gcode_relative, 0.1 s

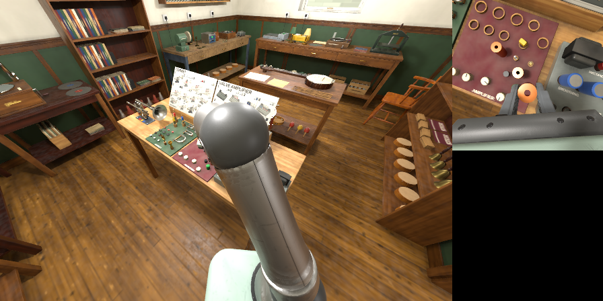R 541 262 159, 38 -4 -92, -12 -99 0, 29. Head 5 46. Camera 13 156 718, 70 6 -72, 8 -100 0

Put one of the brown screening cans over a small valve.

G91 G1 X-10.3 Y-16.7 Z2.6 A-0.3 B0.0 C-2.8 S21.0
